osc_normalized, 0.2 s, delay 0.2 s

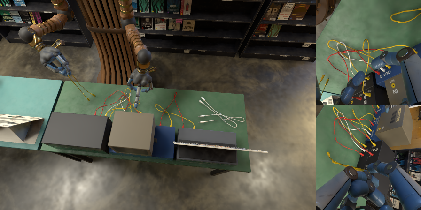R 517 -85 1119, 44 64 -63, 90 -32 30, 0, tips 0 17 152, 11 0 177, 0 -24 111, -10 1 176. L 512 328 956, 26 -18 -95, 5 98 -17, 26, tips 0 22 163, 146 0 157, 0 -23 163, -144 0 159. Base. Camera 1104 538 2061, -41 -6 -91, -9 100 -3

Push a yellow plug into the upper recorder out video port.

[-0.029, -0.173, -0.046, 0.011, 0.009, 0.010, 1.00, 0.000, 0.000, 0.000, 0.000, 0.000, 0.000, 0.000, 0.000, 0.000, 0.000, 0.000, 0.000, 0.000, 0.000, 0.000, 0.000, 0.000, 0.000, 0.73, 0.000, 0.000, 0.000, 0.000, 0.000, 0.000, 0.000, 0.000, 0.000, 0.000, 0.000, 0.000, 0.000, 0.000, 0.000]
